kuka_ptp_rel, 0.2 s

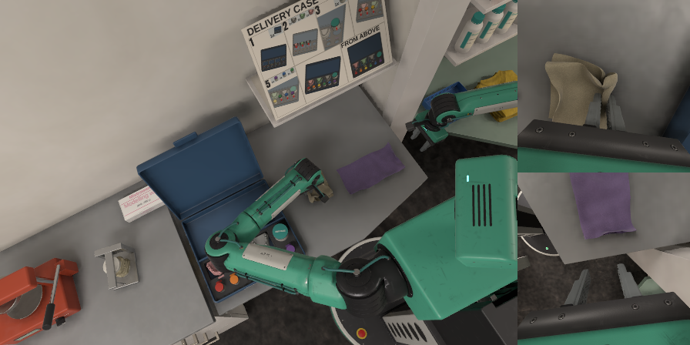R joints 75 64 -95 130 -104 73 -23, 416 -240 106, 0 14 -99, 100 0 0, 45. L joints 63 46 -91 115 63 -79 72, 470 182 16, 2 0 -100, 0 100 0, 10. Torso joints 732. Base. Camera 56 383 1365, 39 -5 -92, -43 -89 -14

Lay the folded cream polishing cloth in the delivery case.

R: PTP_REL {A1 0.00, A2 0.06, A3 0.00, A4 0.13, A5 -0.06, A6 0.01, A7 0.07}
L: PTP_REL {A1 -0.17, A2 1.96, A3 1.25, A4 0.71, A5 1.83, A6 2.10, A7 -1.88}
L: GRIP(5.2)
